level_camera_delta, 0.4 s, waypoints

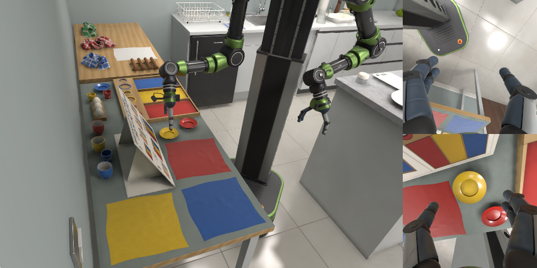R -93 781 1155, 0 100 0, -19 0 98, 118, tips 0 -68 146, 12 67 147, -12 67 147. L 598 746 1134, 0 100 0, 66 0 -75, 113, tips 0 65 146, 12 -64 147, -12 -64 147. Base. Camera 1685, 5 60 80, 100 -8 0

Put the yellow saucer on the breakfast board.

R500521500500500500499t500500500i500500500m500500500 L500521500500500500499t500500500i500500500m500500500
